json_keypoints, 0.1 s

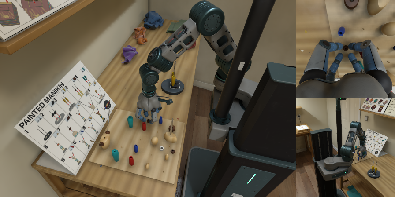R -65 478 43, 0 0 -100, -69 73 0, 30, tips 0 -25 158, 24 0 157, 0 24 157, -24 0 158. Base. Camera -670 307 758, 70 20 -68, 28 -96 0
{"arm": {"points": [-65.6, 478.3, 162.7, -48.2, 460.2, 42.7, -82.5, 496.5, 42.6], "thumb": [0.0, -24.6, 157.6], "index": [24.4, 0.0, 157.3], "middle": [0.0, 24.3, 157.2], "ring": [-24.2, 0.0, 157.7]}, "base": [0.0, 0.0, 0.000]}

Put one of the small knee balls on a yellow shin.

{"arm": {"points": [-65.5, 478.0, 160.5, -48.0, 459.8, 40.5, -82.4, 496.3, 40.5], "thumb": [0.0, -24.6, 157.3], "index": [24.5, 0.0, 157.3], "middle": [0.0, 24.0, 157.0], "ring": [-24.3, 0.0, 157.6]}}
